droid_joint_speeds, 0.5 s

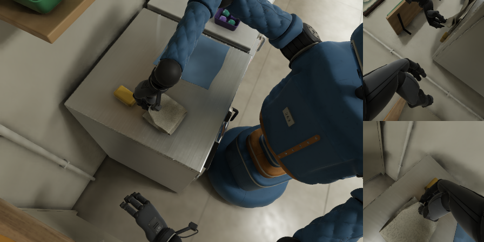R joints 128 34 -121 90 91 -76 93, 622 -237 919, -20 17 -96, 73 -63 -26, 1, tips 17 40 122, 24 57 124, 6 57 124, -13 53 121. L joints 71 18 -52 51 118 -38 -87, 759 60 834, 47 -46 -75, -22 77 -60, 52, tips 17 -12 124, 27 -81 124, 6 -81 124, -16 -81 121. Torso joints 239. Camera 694 107 1618, -21 -34 -92, -94 32 9

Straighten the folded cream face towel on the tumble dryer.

[-0.02, -0.02, 0.01, -0.02, 0.00, 0.01, -0.02, 1.00, 0.000, 0.000, 0.000, 0.000, 0.000, 0.000, 0.000, 0.000, 0.000, 0.000, 0.000, 0.000, 0.00, 0.00, 0.00, 0.00, 0.00, 0.00, 0.00, 0.46, 0.000, 0.000, 0.000, 0.000, 0.000, 0.000, 0.000, 0.000, 0.000, 0.000, 0.000, 0.000, 0.000]
